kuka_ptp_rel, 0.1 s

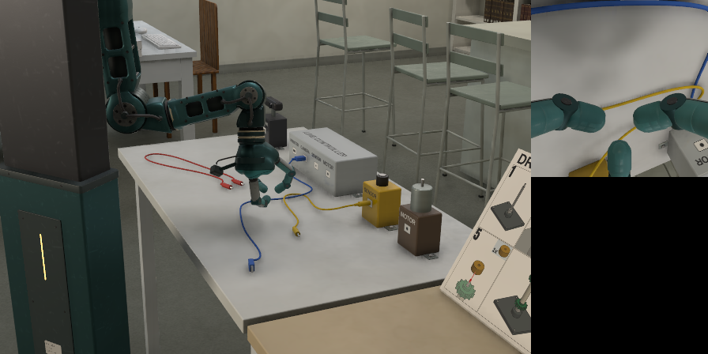R joints 60 -2 106 -16 -102 -69, 263 -272 920, 46 -6 -89, 88 15 44, 25, tips 0 -21 136, 18 10 137, -18 10 137. Torso joints 836. Base. Camera -1144 -1069 1538, 82 47 -34, 50 -87 0

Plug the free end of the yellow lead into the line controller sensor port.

PTP_REL {A1 0.68, A2 -0.27, A3 -0.39, A4 1.51, A5 -1.91, A6 6.08}
GRIP(24.5)
